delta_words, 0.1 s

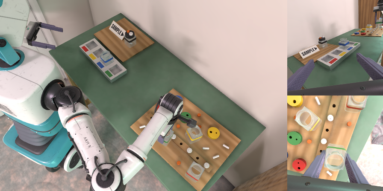R 91 882 363, 0 100 0, -59 0 -81, 55. L -489 877 940, 97 21 -10, -10 0 -100, 128. Base. Camera 996, 0 84 54, 100 0 0

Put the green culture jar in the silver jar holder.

R left 20 up 2 away 34 cw 1 close 6 L down 1 B500500500
